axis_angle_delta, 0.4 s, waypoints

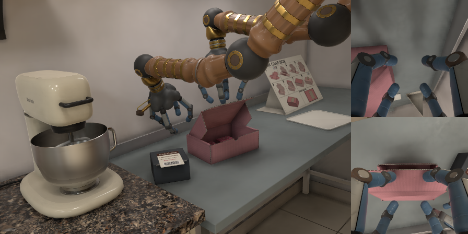R 654 66 1087, -14 3 -99, 84 54 -10, 84, tips 0 -52 179, 52 0 179, 0 52 179, -51 0 179. L 836 156 988, 9 -50 -86, 84 50 -21, 77, tips 0 49 179, 48 0 179, 0 -48 179, -48 0 179. Base. Camera -85 955 1351, 73 -63 -27, -67 -74 -8

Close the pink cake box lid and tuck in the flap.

right position: 0.0 0.0 0.0; rotation: 0.34 -0.77 0.54 0.7; gripper: 8.4; thumb: 0.0 0.0 0.0; index: 0.0 0.0 0.0; middle: 0.0 0.0 0.0; ring: 0.0 0.0 0.0
left position: 0.2 -4.2 -2.0; rotation: 0.11 -0.25 -0.96 11.7; gripper: 7.9; thumb: 0.0 0.1 0.0; index: 0.1 0.0 0.0; middle: 0.0 -0.1 0.0; ring: -0.1 0.0 0.0
base: 0.0 0.0 0.0
